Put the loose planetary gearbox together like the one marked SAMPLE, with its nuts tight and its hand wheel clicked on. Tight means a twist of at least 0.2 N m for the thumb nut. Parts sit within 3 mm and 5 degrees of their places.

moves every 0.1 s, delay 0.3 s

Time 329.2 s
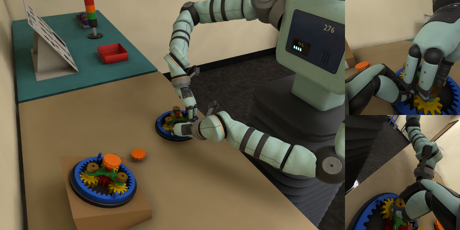C537 R515641438499600502517502401014t517526604i518552605m503552605e519577529 L507650431494573568600500509000t512470604i513451605m505463562e595618361

R500500500500542500500t501511497i500494498m500497499
R499499500500540501500t501506499i500497499m500498499
R499499500500532501500t501499500i500501500m500501500 Lt496501500
R500499501501509501500t501499500i500502500m500501500
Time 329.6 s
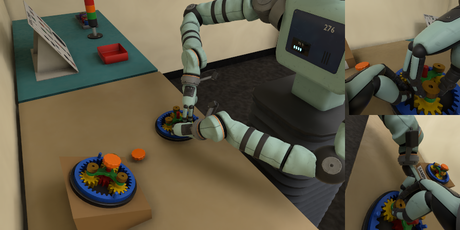C537 R515641438501600501457502410014t513525604i518551605m503552605e524585532 L507650431493573568600501509000t513470604i513452605m505463563e595618361

R500500501501478501500t501499500i500502500m500501500
R500501501501461500500t501498500i500502500m500502500 Lt496500501
R500500501500458500500t500498500i500502500m500502500
R499499500500460500500t499492499i499508499m500508499
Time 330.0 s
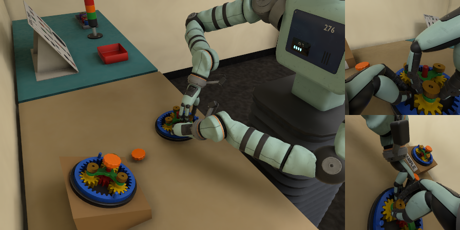C537 R515641438500600501447501415020t514522605i518555606m503555606e524587531 L507650431493573568600501509000t513470604i513452605m505463563e595618361

R498499500500462499500t498492499i499509499 Lt495501500i499500501
R498499500500460499500t499495500i500506500e491492487
R499499500500455499500t499499500i500501500
R500499500500450499500 Lt494501499
